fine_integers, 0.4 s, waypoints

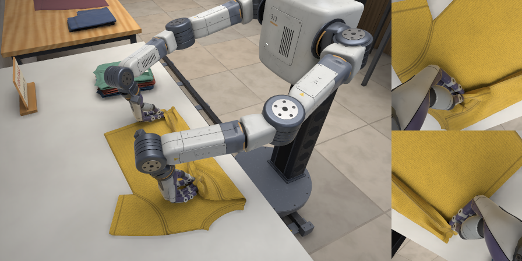R 560 -81 26, -87 -7 -48, 48 4 -87, 0, tips 14 44 124, 22 50 125, 6 52 127, -12 47 122, -28 49 109. L 591 252 25, -84 -7 -53, -53 -4 85, 0, tips 15 -39 125, 23 -51 126, 3 -48 126, -13 -47 122, -28 -49 109. Base. Camera 794 717 685, -32 -67 -67, -90 43 0
56050,-8073,2585,-15210,-16417,9683,0,1391,4442,12363,2190,4959,12546,562,5191,12655,-1248,4694,12199,-2793,4873,10925,59128,25230,2549,16641,-15318,-8475,0,1490,-3943,12499,2300,-5126,12600,253,-4799,12605,-1260,-4712,12182,-2788,-4945,10909,0,0,0

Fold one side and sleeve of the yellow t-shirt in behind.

56849,-8100,2469,-15241,-16463,9621,0,2128,8326,9927,1767,2504,11173,485,3660,11800,-1248,4688,12200,-2784,4869,10925,59156,25233,2555,16644,-15315,-8475,0,1786,-6416,11455,1947,-3779,12061,422,-4100,12244,-1260,-4705,12181,-2774,-5018,10909,-1,1,0
